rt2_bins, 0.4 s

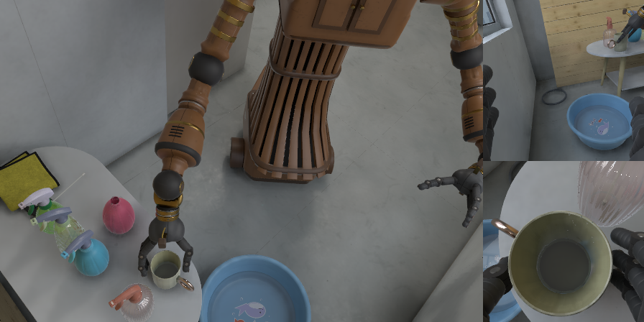R 674 -435 481, 62 1 -79, 3 -100 1, 89, tips 0 -54 145, 23 52 147, 0 52 147, -23 52 147. L 499 339 617, 61 -79 -7, -78 -59 -23, 126, tips 0 76 145, 23 -74 147, 0 -74 147, -23 -74 147. Camera 1064 -375 1577, -56 11 -82, 0 99 13

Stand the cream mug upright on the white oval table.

0 126 128 135 128 128 128 73 128 128 128 128 128 128 128 128 128 128 128 128 128 128 128 128 128 128 0 128 128 128 128 128 128 128 128 128 128 128 128
